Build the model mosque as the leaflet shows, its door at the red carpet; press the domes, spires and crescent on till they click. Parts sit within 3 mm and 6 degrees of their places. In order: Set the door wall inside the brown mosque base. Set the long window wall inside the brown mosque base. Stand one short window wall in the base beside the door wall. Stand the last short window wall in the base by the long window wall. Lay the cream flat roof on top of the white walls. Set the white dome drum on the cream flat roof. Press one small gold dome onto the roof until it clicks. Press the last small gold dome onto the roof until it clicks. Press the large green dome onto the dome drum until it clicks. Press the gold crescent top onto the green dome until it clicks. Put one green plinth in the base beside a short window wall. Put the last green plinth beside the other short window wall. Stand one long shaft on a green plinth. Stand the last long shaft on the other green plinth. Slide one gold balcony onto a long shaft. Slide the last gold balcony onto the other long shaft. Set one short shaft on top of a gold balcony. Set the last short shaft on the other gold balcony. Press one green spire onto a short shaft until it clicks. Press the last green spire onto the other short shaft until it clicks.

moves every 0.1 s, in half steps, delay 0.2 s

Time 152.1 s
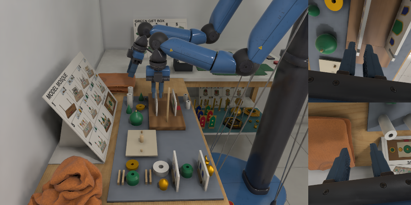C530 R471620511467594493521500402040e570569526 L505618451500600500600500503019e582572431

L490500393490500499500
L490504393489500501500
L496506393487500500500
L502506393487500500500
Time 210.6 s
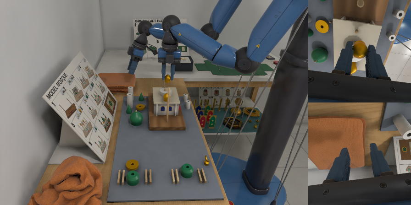C530 R470620521467594493521500402040e570569529 L516610479500600499600500501027e583571440

L499526502
L503516499
hold
hold
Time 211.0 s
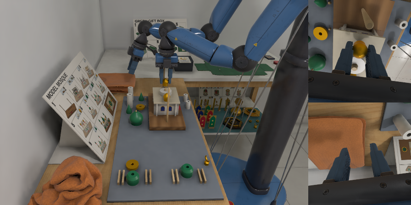C530 R471620521467594493521500402040e570569529 L515616480501600501600499503027e583571440

hold
L497504501
L496510501498498499500
L496514501
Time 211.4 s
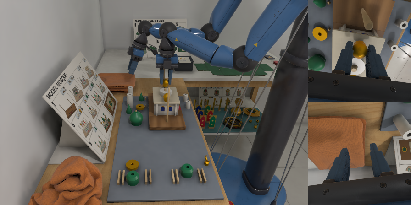C530 R471620521467594493521500402040e570569529 L515616480501600501600499503027e583571440

L499518502
L502520501
L500518500
L500510500
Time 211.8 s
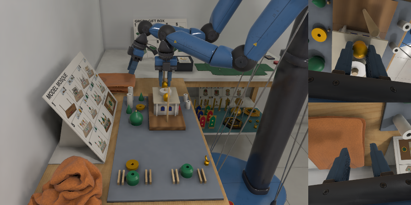C530 R471620521467594493521500402040e570569529 L515620481501600500600499503027e582571441

hold
L500502500
L501494498
L500492500
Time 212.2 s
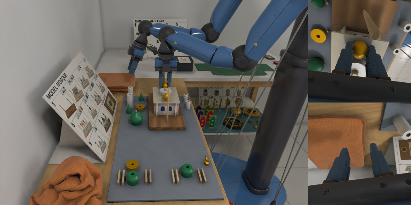C530 R471620521467594493521500402040e570569529 L515620480501600500600499503027e582571441

hold
hold
hold
hold
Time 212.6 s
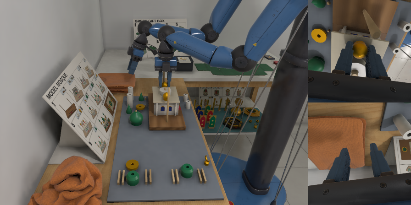C530 R471620521467594493521500402040e570569529 L515619481501600500600499503027e582571441

hold
L501502498
L501506498500500500515
L503506499499500502514
